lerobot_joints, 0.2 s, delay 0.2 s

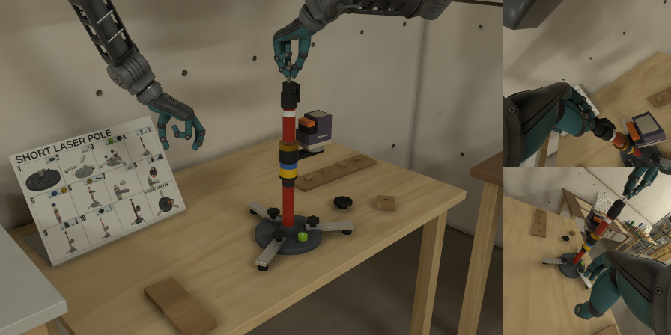R joints -26 96 -76 122 -100 -34 129, 29 -356 294, 0 0 -100, 62 78 0, 57, tips 15 11 124, 24 82 125, 7 83 125, -10 40 66. L joints 53 2 -86 102 93 -87 -77, 180 -127 463, -5 -5 -100, 99 11 -6, 0, tips 17 -41 124, 25 -57 125, 6 -51 124, -10 -43 55. Torso joints 635. Base. Camera 1109 -988 805, -71 56 -42, 63 78 -2
{"right_j1.pos": -26.4, "right_j2.pos": 96.2, "right_j3.pos": -75.8, "right_j4.pos": 122.1, "right_j5.pos": -100.4, "right_j6.pos": -33.7, "right_j7.pos": 129.0, "right_grip.pos": 59, "right_thumb_x.pos": 14.6, "right_thumb_y.pos": 11.0, "right_thumb_z.pos": 124.1, "right_index_x.pos": 23.5, "right_index_y.pos": 82.4, "right_index_z.pos": 125.0, "right_middle_x.pos": 6.6, "right_middle_y.pos": 82.6, "right_middle_z.pos": 125.3, "right_ring_x.pos": -9.8, "right_ring_y.pos": 40.1, "right_ring_z.pos": 65.9, "left_j1.pos": 53.5, "left_j2.pos": 2.4, "left_j3.pos": -86.1, "left_j4.pos": 101.9, "left_j5.pos": 93.1, "left_j6.pos": -87.0, "left_j7.pos": -77.2, "left_grip.pos": 0, "left_thumb_x.pos": 16.5, "left_thumb_y.pos": -40.7, "left_thumb_z.pos": 123.5, "left_index_x.pos": 24.5, "left_index_y.pos": -56.6, "left_index_z.pos": 125.4, "left_middle_x.pos": 5.6, "left_middle_y.pos": -50.9, "left_middle_z.pos": 123.9, "left_ring_x.pos": -9.9, "left_ring_y.pos": -42.9, "left_ring_z.pos": 55.4, "t1.pos": 635.2, "forward.pos": 0.0, "left.pos": 0.0, "turn_left.pos": 0.0}

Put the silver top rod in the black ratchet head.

{"right_j1.pos": -26.4, "right_j2.pos": 96.1, "right_j3.pos": -75.8, "right_j4.pos": 122.1, "right_j5.pos": -100.4, "right_j6.pos": -33.7, "right_j7.pos": 129.0, "right_grip.pos": 59, "right_thumb_x.pos": 14.4, "right_thumb_y.pos": 10.4, "right_thumb_z.pos": 124.1, "right_index_x.pos": 23.5, "right_index_y.pos": 82.5, "right_index_z.pos": 125.0, "right_middle_x.pos": 6.6, "right_middle_y.pos": 82.6, "right_middle_z.pos": 125.3, "right_ring_x.pos": -9.8, "right_ring_y.pos": 40.4, "right_ring_z.pos": 65.7, "left_j1.pos": 53.5, "left_j2.pos": 2.4, "left_j3.pos": -86.1, "left_j4.pos": 101.8, "left_j5.pos": 93.2, "left_j6.pos": -87.0, "left_j7.pos": -77.2, "left_grip.pos": 10, "left_thumb_x.pos": 15.4, "left_thumb_y.pos": -32.5, "left_thumb_z.pos": 123.6, "left_index_x.pos": 24.3, "left_index_y.pos": -63.1, "left_index_z.pos": 125.6, "left_middle_x.pos": 5.8, "left_middle_y.pos": -51.8, "left_middle_z.pos": 124.1, "left_ring_x.pos": -9.9, "left_ring_y.pos": -43.0, "left_ring_z.pos": 55.3, "t1.pos": 635.2, "forward.pos": 0.0, "left.pos": -0.2, "turn_left.pos": 0.0}
